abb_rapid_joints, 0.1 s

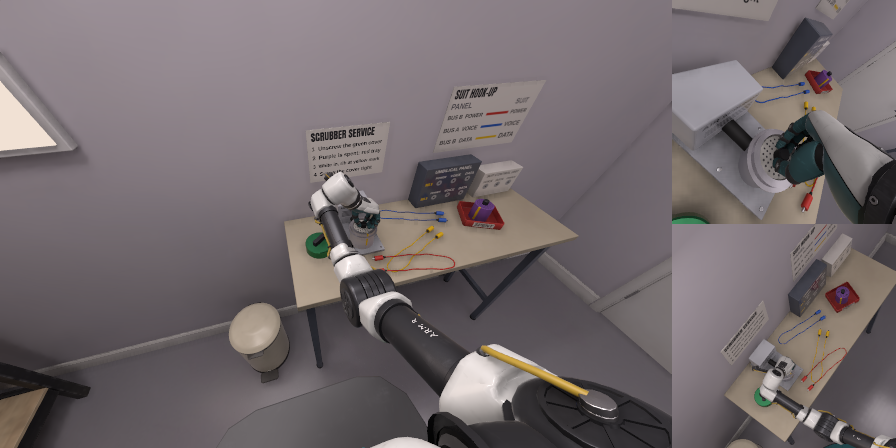R joints 47 -6 53 -42 -92 77, 612 -275 103, 0 -2 -100, 22 -97 1, 14, tips 15 32 124, 21 60 125, 3 61 124, -12 55 122, -28 58 109. Torso joints 402. Base. Camera 77 -24 659, 69 -19 -69, -27 -96 0
MoveAbsJ [47.3,-6.2,52.6,-41.7,-92.2,76.8], vmax, fine, tool0;
g_MoveTo 13.7;
Set_thumb [15.1,32.0,124.0];
Set_index [21.1,60.1,125.2];
Set_middle [3.2,61.4,124.4];
Set_ring [-12.2,55.3,121.9];
Set_little [-28.1,57.7,108.9];
Set_torso [401.9];
Set_base [0.0,0.0,0.0];

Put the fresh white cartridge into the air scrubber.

MoveAbsJ [47.3,-6.1,52.2,-41.6,-92.0,76.9], vmax, fine, tool0;
g_MoveTo 13.6;
Set_thumb [15.5,30.9,124.0];
Set_index [21.1,61.1,125.7];
Set_middle [3.3,62.4,124.8];
Set_ring [-12.3,56.1,121.9];
Set_little [-28.0,58.7,108.9];
Set_base [0.0,0.1,0.0];
